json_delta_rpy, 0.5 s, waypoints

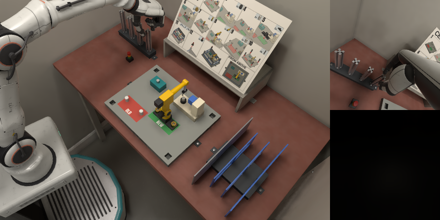R 712 239 148, 3 0 -100, 99 16 2, 16, tips 21 40 176, 21 93 178, 9 62 106, -14 57 94, -31 55 84. Base. Camera 288 -578 956, 28 45 -85, 85 -53 0

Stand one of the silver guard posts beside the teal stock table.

{"arm": {"position": {"x": -0.4, "y": -0.4, "z": -8.4}, "rotation": {"roll": -0.2, "pitch": 0.0, "yaw": 0.5}, "grip": 0.10, "thumb": {"thumb_x": 0.0, "thumb_y": 4.0, "thumb_z": 0.0}, "index": {"index_x": 0.5, "index_y": -5.5, "index_z": 0.0}, "middle": {"middle_x": 0.7, "middle_y": -0.4, "middle_z": -0.3}, "ring": {"ring_x": -0.1, "ring_y": 0.0, "ring_z": -0.1}, "little": {"little_x": 0.6, "little_y": 0.2, "little_z": -0.6}}}
